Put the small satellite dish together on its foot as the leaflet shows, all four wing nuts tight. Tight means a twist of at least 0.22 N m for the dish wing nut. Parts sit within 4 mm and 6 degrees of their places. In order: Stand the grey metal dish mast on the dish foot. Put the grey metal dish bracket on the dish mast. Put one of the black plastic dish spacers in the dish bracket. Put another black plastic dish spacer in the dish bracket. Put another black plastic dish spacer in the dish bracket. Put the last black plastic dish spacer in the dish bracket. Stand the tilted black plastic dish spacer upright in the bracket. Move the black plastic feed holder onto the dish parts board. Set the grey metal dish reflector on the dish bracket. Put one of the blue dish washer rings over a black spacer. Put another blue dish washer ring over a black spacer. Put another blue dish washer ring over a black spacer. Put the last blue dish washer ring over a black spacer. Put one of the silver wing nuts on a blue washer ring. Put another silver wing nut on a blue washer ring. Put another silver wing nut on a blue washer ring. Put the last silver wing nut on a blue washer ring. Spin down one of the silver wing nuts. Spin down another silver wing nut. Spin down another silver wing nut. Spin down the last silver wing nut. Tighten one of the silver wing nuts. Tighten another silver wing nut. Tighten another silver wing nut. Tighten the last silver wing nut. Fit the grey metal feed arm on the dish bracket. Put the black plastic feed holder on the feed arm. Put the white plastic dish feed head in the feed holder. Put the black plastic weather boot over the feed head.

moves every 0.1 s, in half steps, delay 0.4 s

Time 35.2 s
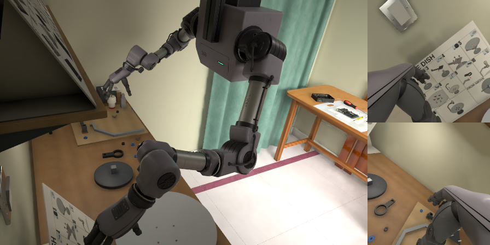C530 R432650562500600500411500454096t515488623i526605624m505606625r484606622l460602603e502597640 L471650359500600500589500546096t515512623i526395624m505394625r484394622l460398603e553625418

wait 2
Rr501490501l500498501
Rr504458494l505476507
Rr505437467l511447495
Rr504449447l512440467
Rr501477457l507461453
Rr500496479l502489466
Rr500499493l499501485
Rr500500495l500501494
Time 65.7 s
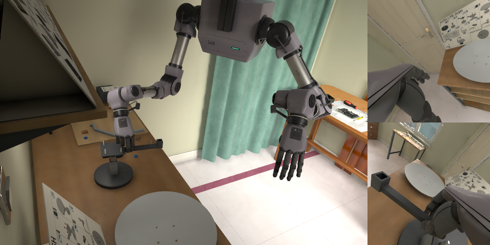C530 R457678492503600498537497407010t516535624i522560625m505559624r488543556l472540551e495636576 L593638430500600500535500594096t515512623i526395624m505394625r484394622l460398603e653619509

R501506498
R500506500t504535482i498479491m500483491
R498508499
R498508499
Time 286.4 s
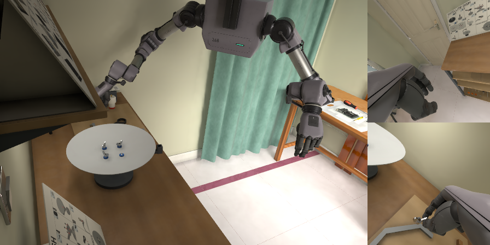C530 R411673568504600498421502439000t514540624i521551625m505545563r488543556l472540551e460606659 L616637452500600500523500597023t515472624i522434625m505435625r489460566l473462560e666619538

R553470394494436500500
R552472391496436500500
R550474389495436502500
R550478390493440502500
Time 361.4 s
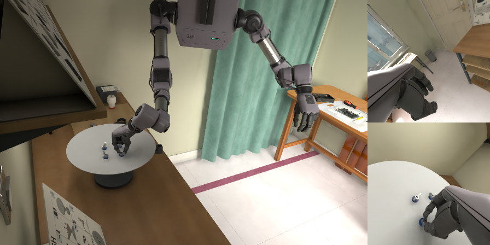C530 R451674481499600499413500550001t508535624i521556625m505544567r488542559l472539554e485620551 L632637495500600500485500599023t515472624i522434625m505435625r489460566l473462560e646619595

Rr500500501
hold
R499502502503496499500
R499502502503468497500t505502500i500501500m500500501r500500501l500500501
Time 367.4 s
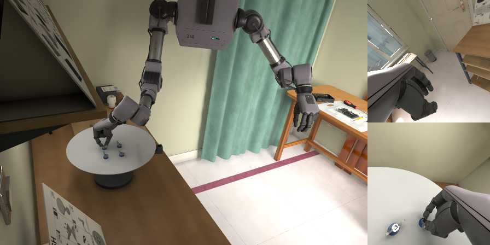C530 R430674491500600499405500531000t510539623i521556625m505544565r488542557l472539552e473629563 L632637496500600500485500599023t515472624i522434625m505435625r489460566l473462560e646619595

R500500500503454499500t505497501i500501500m500500503r500499503l500499503
R499494502503436499500t505494501i500504500m500500505r500499505l500499504
R497482501500438500500t504493501i501505500m500500506r500499505l500499504
R501474498501444498500t502493501i500504501r500499504
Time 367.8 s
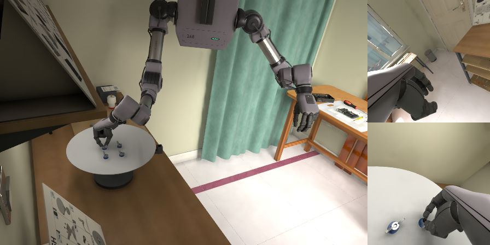C530 R430674491500600499404500529000t510539623i521556625m505544567r488542560l473539554e473630564 L632637496500600500485500599023t515472624i522434625m505435625r489460566l473462560e646619595

R503470497501442496500l500500502
R507472498501432496500t500499500l500500501
R513478500502416494500
R517486500504404495500t500501500
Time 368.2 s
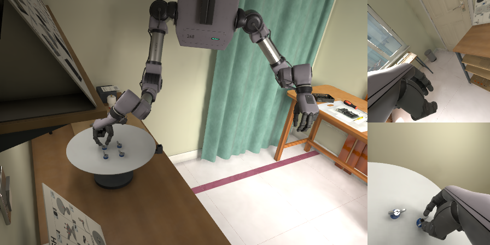C530 R430671491501600501402501482005t515532624i522561625m505543574r489540565l473537559e472635575 L632637496500600500485500599023t515472624i522434625m505435625r489460566l473462560e646619595

R519488501501398496500
R521490501501398496500
R522492504501396496500
R522494504501398496500
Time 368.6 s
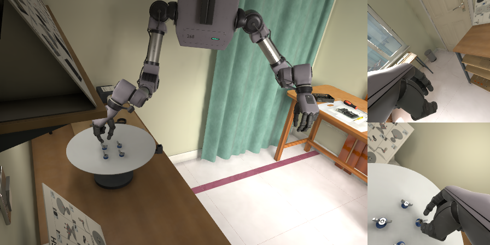C530 R433666491502600505430505429007t515531624i522562626m505544574r489540566l473538560e465638584 L632637496500600500485500599023t515472624i522434625m505435625r489460566l473462560e646619595

R524498505501398496500
R524498505500398496500
R521500508500396494500
R518502509500396494500
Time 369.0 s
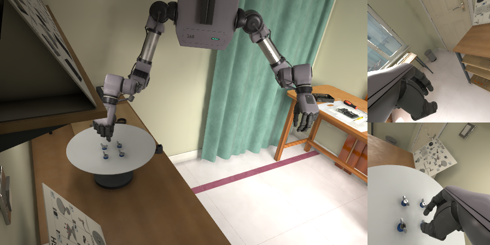C530 R437665492499600506490506401006t515532624i522562626m505544574r489540566l473538560e455637589 L632637496500600500485500599023t515472624i522434625m505435625r489460566l473462560e646619595

R518506509501396492500
R518510509501400492500
R516512508498404493500
R512512507498414493500
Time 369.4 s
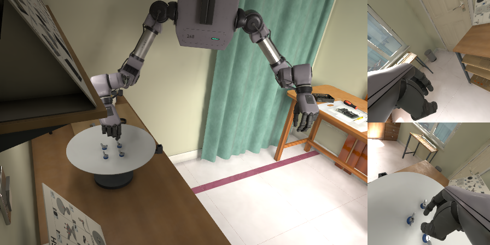C530 R442665493496600505562506422006t515532624i522562626m505544574r489540566l473538560e442632587 L632637496500600500485500599023t515472624i522434625m505435625r489460566l473462560e646619595

R509510505500434494500
R505506504501460496500
R504502501501482498500
R500500500
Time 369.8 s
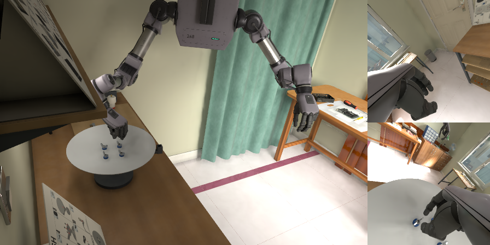C530 R445667495498600500599502483006t515532624i522562626m505544574r489540566l473538560e441627574 L632637496500600500485500599023t515472624i522434625m505435625r489460566l473462560e646619595

hold
R500500500502500501500
hold
hold
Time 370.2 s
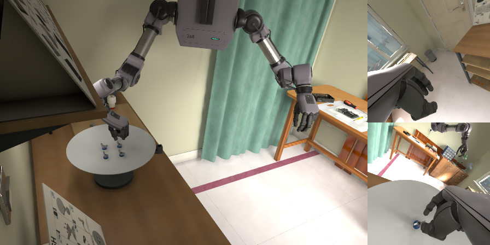C530 R447668495501600500600499508006t515532624i522562626m505544574r489540566l473538560e445624566 L632637496500600500485500599023t515472624i522434625m505435625r489460566l473462560e646619595

R499506502500502500500
R501512503500504500500
R501518503500504500500
R501520503500504500500
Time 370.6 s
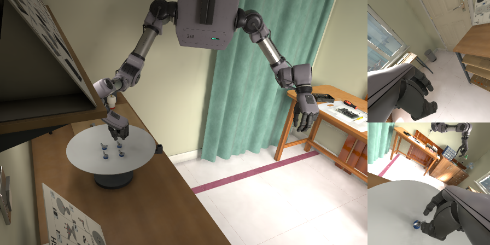C530 R446668495500600501600500509006t515532624i522562626m505544574r489540566l473538560e445624565 L632637496500600500485500599023t515472624i522434625m505435625r489460566l473462560e646619595

R501522503500504500500
R501522503500510500500t500501500i500497499
R500514500499538502500
R498506499499568502500t501505499i500494498m500500499r500500498l500500499
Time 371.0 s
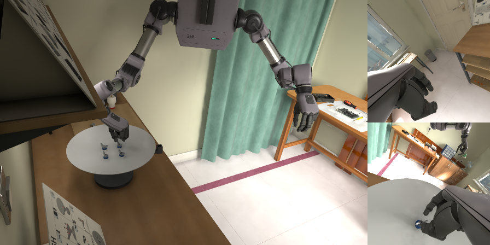C530 R447671496500600501600499506006t515532624i522562626m505544574r489540566l473538560e445624566 L632637496500600500485500599023t515472624i522434625m505435625r489460566l473462560e646619595

R497502503500582500500t501508498i500492498m500500497r500500497l500500497
R499500502498584499500r500500497
R499500502498586499500m500500497r500500497l500500497
R501502503498586499500t502506499i500497499m500500497r500500497l500500498
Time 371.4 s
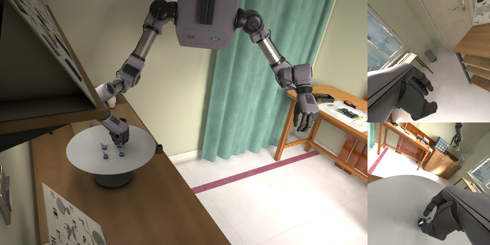C530 R446674496499600501598501479004t514532624i521558625m505544574r489540566l473537560e443628574 L632637496500600500485500599023t515472624i522434625m505435625r489460566l473462560e646619595

R501502503500586500500t502507499i500496499m500500497r500500497l500500498
R501500503500584500500t502507498m500500497r500500497l500500498
R501502503500584500500m500500497r500501497l500501498
R500502504499586502500t503506499i500498500m500500497l500501498
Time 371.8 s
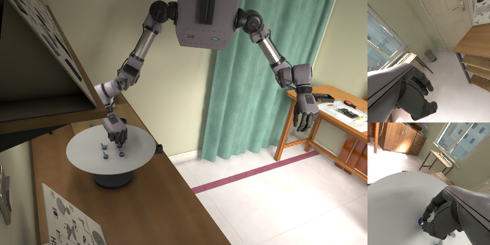C530 R446674496500600501572501430000t514535624i521554624m505544571r489540562l473538556e442632587 L632637496500600500485500599023t515472624i522434625m505435625r489460566l473462560e646619595

R500502504499586502500t503503499i500499500r500501499
R500504504499586502500t502502500i500501500r500501500l500501500
R500504504502586501500t502501500i500501500m500500502r500500502l500500501
R500504504502586501500t502501500i500502501m500500503r500500503l500500502
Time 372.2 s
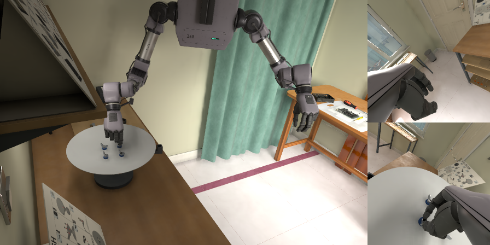C530 R445674496501600501510501400000t513536623i521553624m505544566r488541558l473538553e455639598 L632637496500600500485500599023t515472624i522434625m505435625r489460566l473462560e646619595

R500504504501586503500t502500500i500502501m500500504r500499503l500499503
R500504504501586503500m500500503r500500503
R500504504504586501500t501500500m500500503l500500502
R500504504504586501500i500504501r500500502
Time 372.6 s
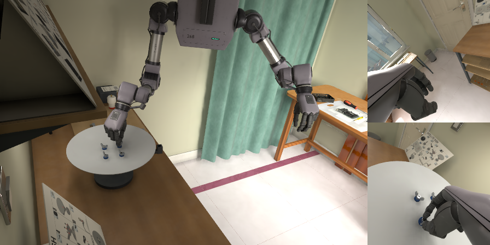C530 R445674497501600500456501410000t513536624i521554624m505544567r488541559l473539554e469641597 L632637496500600500485500599023t515472624i522434625m505435625r489460566l473462560e646619595

R502504505502586501500i500502501m500500502l500500501
R502504505502586501500i500504501r500499501l500500501
R502504505504586501500i500502501r500500501
R502504505504584501500i500504501r500500501
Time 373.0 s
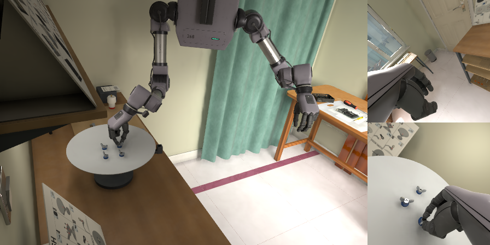C530 R446674497501600500411501454000t514536624i521553624m505544571r489541563l473538556e482640589 L632637496500600500485500599023t515472624i522434625m505435625r489460566l473462560e646619595

R502504505504588501500
R502504505502580501500m500500501l500499501
R500502504502550501500
R500502506
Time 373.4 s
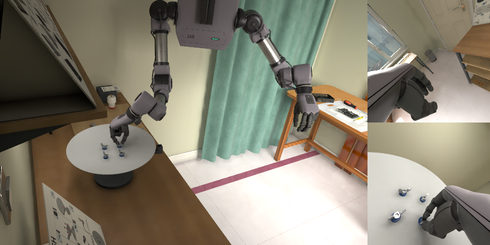C530 R446674497501600499401501514000t514535624i521554624m505544572r489540564l473538558e485635576 L632637496500600500485500599023t515472624i522434625m505435625r489460566l473462560e646619595

hold
R500502506503500499500i500503501
hold
R500502504501498498500
